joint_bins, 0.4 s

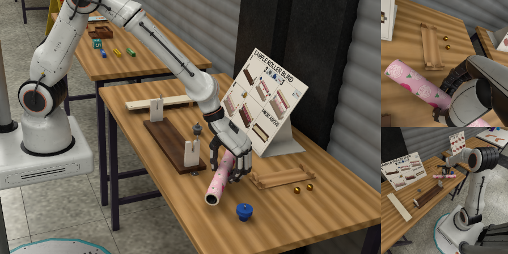R joints 33 20 112 -13 25 6, 554 -304 68, -13 11 -98, 77 -62 -17, 37, tips 22 35 176, 29 94 178, 6 94 178, -18 93 172, -39 92 155. Torso joints 504. Base. Camera -97 -1379 879, 38 79 -47, 91 -41 5

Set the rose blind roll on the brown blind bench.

127 140 130 128 112 135 43 127 128 128 128 128 128 128 128 128 128 128 128 128 128 128 128 128 128 128
